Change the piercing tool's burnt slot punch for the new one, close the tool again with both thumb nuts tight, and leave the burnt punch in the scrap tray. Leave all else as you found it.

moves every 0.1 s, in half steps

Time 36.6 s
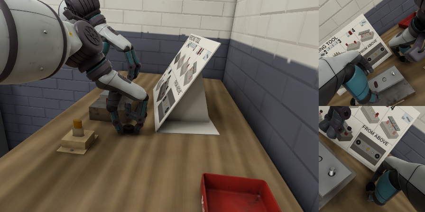C521 R483571391500600500599500514014t522535653i524581654m509556579e410502281 L468545434500600500400500510064t521484653i530400655m506399654e387527532

hold
hold
R500500500t501506499i500494499 L500516500
R500498500t500499500i500499500 L500534500
Ri500501500 L501538503
R500496500t500499500 L499532502
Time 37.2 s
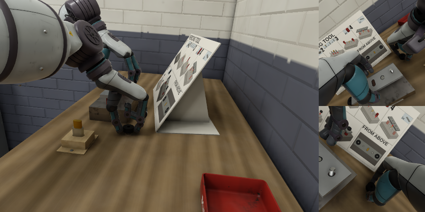C521 R484571391500600500599500514016t522533653i523582655m509556579e410502281 L468551434500600500400500510064t521484653i530400655m506399654e385528532

R500488500i500501500 L500520500e492494502
R500478500t500499500i500501500
R498458499t500495500i499505500m500500501e496474500
R497440498m500499506e492462498
R485426486m500500507e486456485
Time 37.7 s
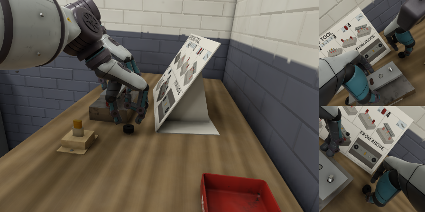C521 R483562390500600500599500514022t522529653i523586655m509556580e409497280 L468553434500600500400500510064t521484653i530400655m506399654e384527533

R468426475m500500507e477458468
R454440459m500500507e470464452
R447458453m500499506e467472446
R453474458m500500503e470480452
R465484468m499500502
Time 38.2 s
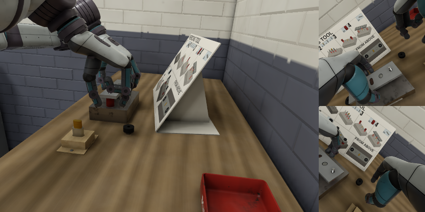C521 R472548381501600501599499514023t522528653i522588655m509555591e401488269 L468553434500600500400500510064t521484653i530400655m506399654e384527533

R481492484m499500502
hold
hold
R500502500
hold
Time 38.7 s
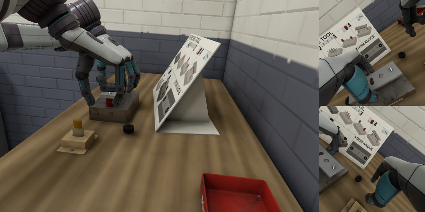C521 R470547379500600500599500514023t522528653i523588655m508555592e400488266 L468553434500600500400500510064t521484653i530400655m506399654e384527533

hold
Lt500495500i500504499m500503500
Lt500492500i500507500m500507500
Lt500489500i500510500m500510500
Lt500489500i500511500m500511500
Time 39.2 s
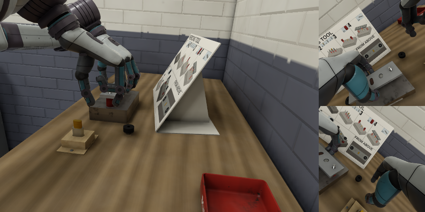C521 R469547379500600500599500514023t522528653i523588655m508555592e400488266 L468553434500600500400500510052t521478653i530406655m506406654e384527533

Lt500502500i500511500m500511500
Lt500496499i500504499m500501499
Lt501482496i499511497m500503498
Lt503467492i499516495m500505497
L499494502t503465491i499519495m500508497
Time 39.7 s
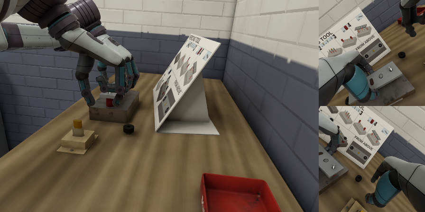C521 R469547379500600500599500514023t522528653i523588655m508555592e400488266 L468553434500600500400500510047t521477653i530410654m506409654e384527533

L500488500t503466491i500522494m500511497
L500478500
L500466500
L500458500
L500452500
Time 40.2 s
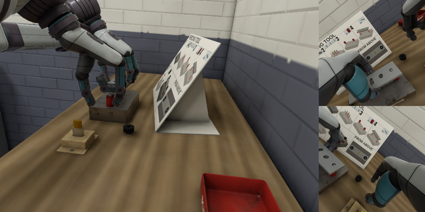C521 R470547379500600500599500514023t522528653i523588655m508555592e400488266 L468548434500600499400500510046t521476653i530410654m506409654e386527532

L501448505
L505444515
R500498516500502500500 L513448538
R497496545500506500500 L521458563502500501500
R496496574500510500500 L528466583e469512510
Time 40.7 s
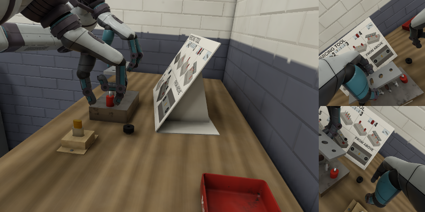C521 R470547383500600501599500512023t522528653i523588655m508555592e402487270 L471535441500600500400500510046t521476653i530410654m506409654e386528532

R496494595498514499500 L528472591e463512511
R495492604498516499500 L528472591e467512509
R493492607500516500500 L527468588
R494494605500516500500 L527468585
R494496605500516500500e522488617 L527470585
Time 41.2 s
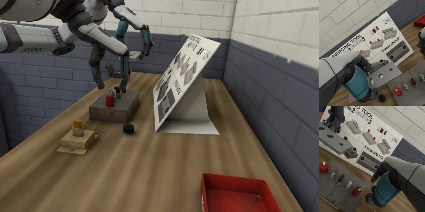C521 R469545410499600500600501498023t522528653i523588655m508555592e411483298 L479529466499600500401499510046t521476653i530410654m506409654e379531534

R495494604498516499500e513484616 L528468583e489504503
R494494601499514497500e510490614 L525470580e491498504
R495506580501512498500e507502587 L522472569
R495528544e506512552 L517476554
R499532513501502498500 L511484532
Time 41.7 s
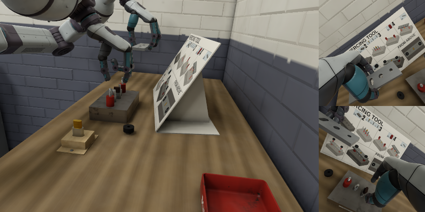C521 R468547433499600500599501486023t522528653i523588655m508555592e414482323 L485523486499600499400499510046t521476653i530410654m506409654e377532534

R502516501 L506490510
hold
R498498499
hold
hold
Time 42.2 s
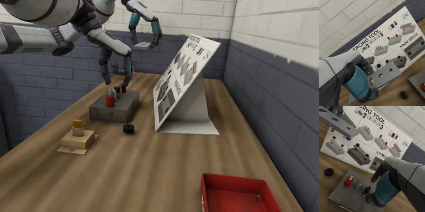C521 R468549433500600500599500486023t522528653i523588655m508555592e414483323 L486522487500600500400500510046t521476653i530410654m506409654e377532534

R499522497
R499544497
R499550497
R500542500e509534501
R497526501e508530502
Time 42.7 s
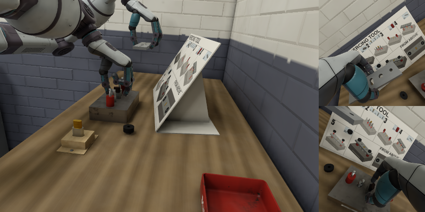C521 R468558433500600500599500486023t522528653i523588655m508555592e416489323 L486522487500600500400500510046t521476653i530410654m506409654e377532534

hold
R498498499
hold
hold
hold
Rt499503500i500496500
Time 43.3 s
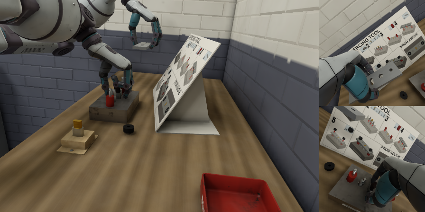C521 R468560433500600500599500486023t522528653i523588655m508555592e417491323 L486522487500600500400500510046t521476653i530410654m506409654e377532534

Rt500507500i501493500
Rt500510500i501490500
Rt500511500i501489500
Rt500510500i501490500
Rt500502499i500496499
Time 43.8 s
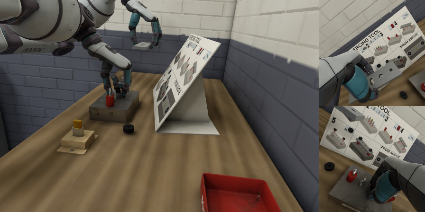C521 R468559433500600500599500486011t521536654i523580656m508555593e417491323 L486522487500600500400500510046t521476653i530410654m506409654e377532534

Rt501507497i501491496m501499496
Rt502512496i502487495
R500496500t502513496
R500486500t502515496i502487496m500500496
R498472499m500500496
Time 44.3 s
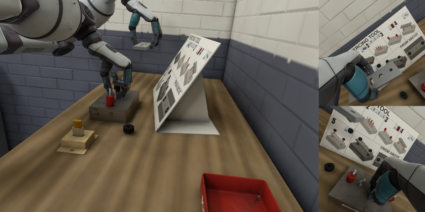C521 R468558433500600500599500486010t521536653i523578654m509554587e416491323 L486522487500600500400500510046t521476653i530410654m506409654e377532534

R498462499m500500496
R498444499m500500496e494472503
R500426500e489462498
R508416486m500500496e488460488
R521420464e488464472
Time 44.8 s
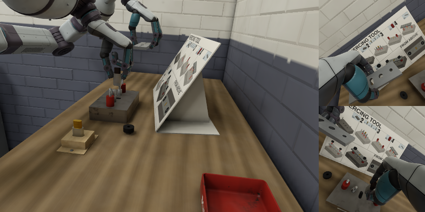C521 R469543432500600500599500486010t521536653i523578654m509554582e414483322 L486522487500600500400500510046t521476653i530410654m506409654e377532534

R536442438m500501497
R547478419
R555502409500502500500
R556510408e495514432
R555510409e493512436
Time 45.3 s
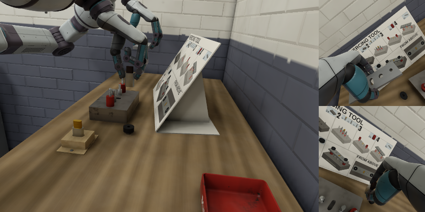C521 R483537408500600500599500485011t521536653i523578654m509555579e413483306 L486522487500600500400500510046t521476653i530410654m506409654e377532534

R552510410e492514438
R553510408e491516439
R556510408e490518441
R556510408500502500500e491518448
R555510409e488516449
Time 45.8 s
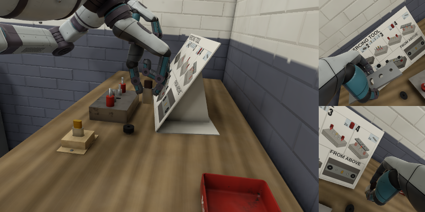C521 R498541384500600500599500485011t521536653i523578654m509555579e410488290 L486522487500600500400500510046t521476653i530410654m506409654e377532534

R555508409e487516451
R555508409e490520457
R555510409e490518462
R555512409e489516463
R555510409501502498500e491516467
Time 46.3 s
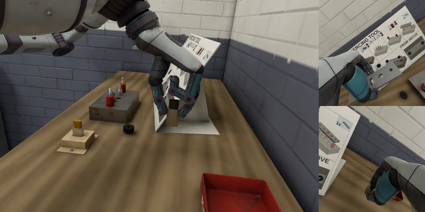C521 R513544359499600500599501484011t521536653i523578654m509555579e408493279 L486522487500600500400500510046t521476653i530410654m506409654e377532534

R555508409
R553510408
R553510408
R555510409e498514487
R555510409e500512493
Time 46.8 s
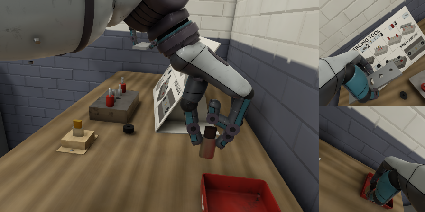C521 R528547335499600500599501484011t521536653i523578654m509555579e406498273 L486522487500600500400500510046t521476653i530410654m506409654e377532534

R554508411499502497500e502516497
R552508415e503522499
R541520429e504522500
R526526455
R512524479
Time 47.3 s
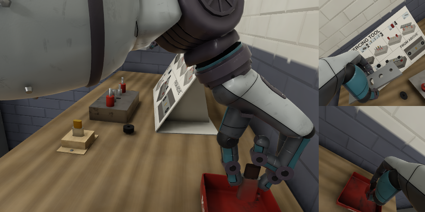C521 R538552318499600500599501483011t521536653i523578654m509555579e407504273 L486522487500600500400500510046t521476653i530410654m506409654e378532534

R503510495
hold
hold
hold
R499520497
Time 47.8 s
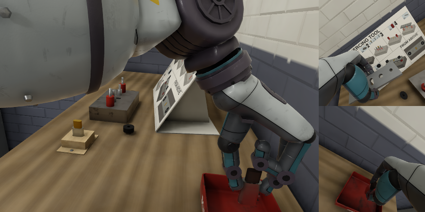C521 R539554317500600500599500483011t521536653i523578654m509555579e407505273 L486522487500600500400500510046t521476653i530410654m506409654e378532534

R499540497
R499550497
R498542499
R497528501e501512498
R497514501e500502500
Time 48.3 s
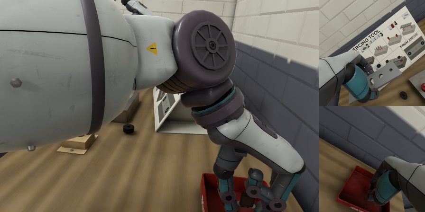C521 R539565317500600500599500483011t521536653i523578654m509555579e407511272 L486522487500600500400500510046t521476653i530410654m506409654e378532534

R500502500e501498503
hold
hold
hold
R498498499t501507499i501493499
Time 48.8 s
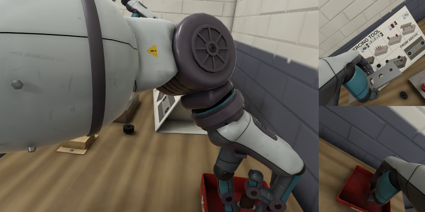C521 R539565317500600500599500483011t521536653i523578654m509555579e407510272 L486522487500600500400500510046t521476653i530410654m506409654e377531534

R498496499t501500500i500499500
R498494499t500499500i500501500
R498492499
R498488499t500499500i500501500
R498478499i500501500
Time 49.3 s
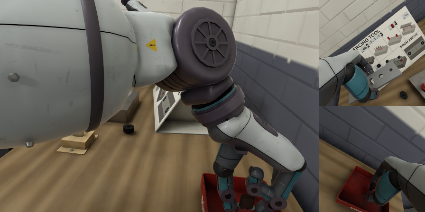C521 R539564316500600500599500483014t521534653i523580655m509555579e407510272 L486522487500600500400500510046t521476653i530410654m506409654e377531534

R497456501t500495500i499505500m500500501
R494438503t500494500i499507500m500499506
R474432517t500495500m500498509e492460490
R450438534m500499509e480456475
R429460546m499500507e476462465
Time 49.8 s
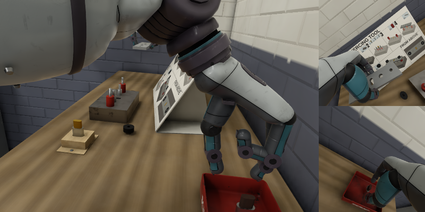C521 R532548322501600500599499483022t521528653i522588655m509553589e405502270 L486522487500600500400500510046t521476653i530410654m506409654e377532534

R416484553i500501500m499501504e476474463
R410498559m500500503e474484462
R408500558501498503500m500501502e479486469
R410500559e482488476
R409494560e486480485
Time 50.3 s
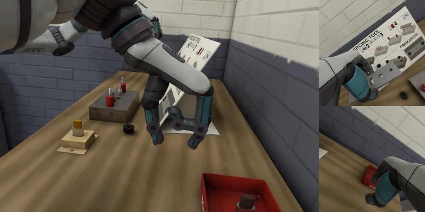C521 R508547337501600500599499484024t521528653i522589655m508554593e398496260 L486522487500600500400500510046t521476653i530410654m506409654e378532534

R407502559e490484489
R409498560501498503500e491484492
R409500560e495488497
R410500559e496484500
R410500559e498484503
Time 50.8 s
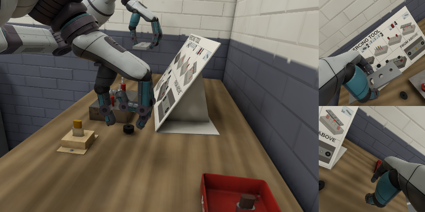C521 R484547353501600500599499484024t521528653i522589655m508555593e396492258 L486522487500600500400500510046t521476653i530410654m506409654e377532534

R409498560501498503500e500484507
R409498560e504482514
R410500559e508484521
R412508560e512488523
R417520556499498502500e516496528
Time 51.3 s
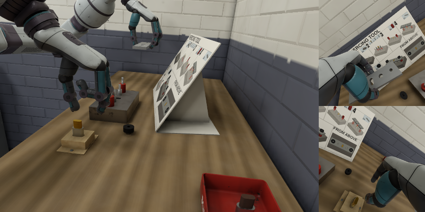C521 R461547369501600500599499485024t521528653i522589655m508555593e397487261 L486522487500600500400500510046t521476653i530410654m506409654e377532534

R439548541e517512522
R465574524e519532516
R485574510e518542508
R495558501e510532503
R498536499
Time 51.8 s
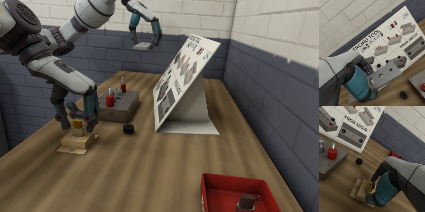C521 R454564374500600500599500486024t521528653i522589655m508555593e401494265 L486522487500600500400500510046t521476653i530410654m506409654e377532534

R497518501
hold
hold
hold
Rt500504500i500495500
Rt500507500i501492500
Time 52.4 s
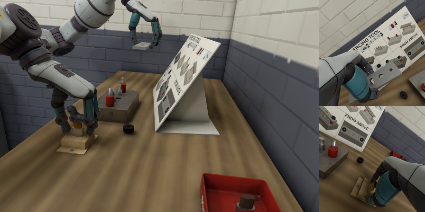C521 R454565374500600500599500486021t521529653i522587655m508555593e401496265 L486522487500600500400500510046t521476653i530410654m506409654e378532534

Rt500510500i501489500
Rt500511500i501489500
Rt500510500i500499500
Rt501501499i501496498
Rt501506497i502490496m500500497
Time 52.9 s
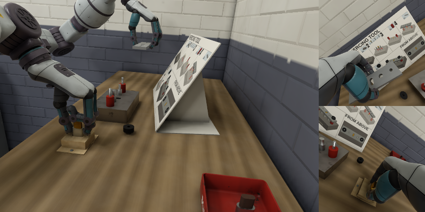C521 R454565374500600500599500486011t521536654i523581655m508555593e401495265 L486522487500600500400500510046t521476653i530410654m506409654e378532534

Rt501509496i502483495m500499496
R500496500t501512496
R500486500t502513497i502487497m500500496
R498474499i502488497m500500496
R498462499m500500496
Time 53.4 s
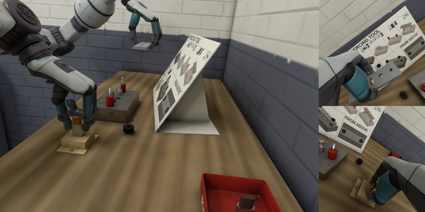C521 R454562374500600500599500486011t521535653i524578655m509554587e401494265 L486522487500600500400500510046t521476653i530410654m506409654e378532534

R498446499m500500496e491468499
R500428500e488458497
R501412505m500500496e490454506
R503404515e494452518
R507414539m500500496e505448540
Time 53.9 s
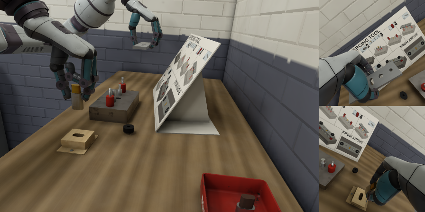C521 R455540376500600500599500486011t521535653i524578655m509554581e399484266 L486522487500600500400500510046t521476653i530410654m506409654e377531534

R512442570
R518470592
R522488601m500501499e537488596
R524496602e533490598
R522498601e530496599
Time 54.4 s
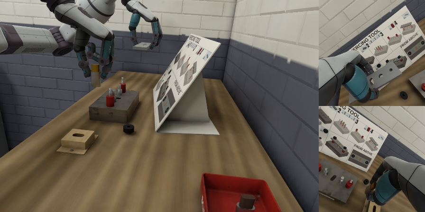C521 R460534401499600500599501486011t521535653i524578655m509555578e407478289 L486522487500600500400500510046t521476653i530410654m506409654e377532534

R520498600e526498598
R519500602e520498600
R520506600e519508599
R521516598e515512597
R518536580e512518579
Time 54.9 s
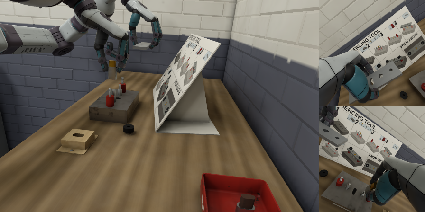C521 R466537428499600499599501486011t521535653i524578655m509555578e413479316 L486522487500600500400500510046t521476653i530410654m506409654e377532534

R512564551e512532547
R506574522e513540521
R502566504e510534506
R499542497e505518499
R497516498
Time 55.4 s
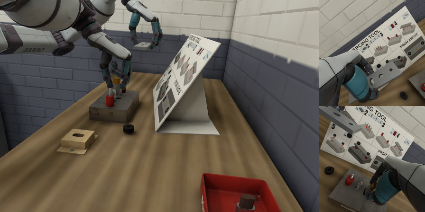C521 R468552433500600500599500486011t521535653i524578655m509555578e415486324 L486522487500600500400500510046t521476653i530410654m506409654e377532534

R498502499
hold
hold
R500500500502504501500
R501504498501508503500
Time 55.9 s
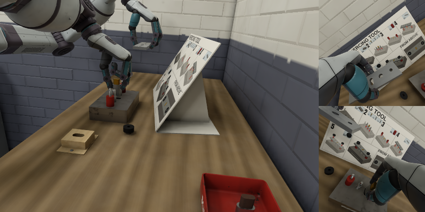C521 R468553433500600501599500484011t521535653i524578655m509555578e415487324 L486522487500600500400500510046t521476653i530410654m506409654e377532534

R501506498499508502500
R501508498
R500508500500502500500
R500508500
R498508499 Lt504467492i499522495m501512497
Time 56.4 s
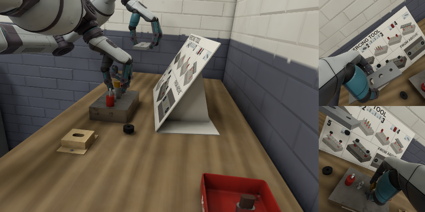C521 R468555433499600500598501481011t521535653i524578655m509555578e416488325 L486522487500600500400500510046t521476653i530410654m506409654e377532534

R498510499
R498510499
R498508499
R498508499
R500508500
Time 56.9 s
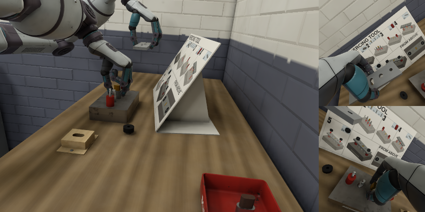C521 R468558433499600500598501481011t521535653i524578655m509555578e416490325 L486522487500600500400500510046t522476653i530410655m506410654e377532534

R500510500
R498508499t503513497
R498506499
hold
hold
hold
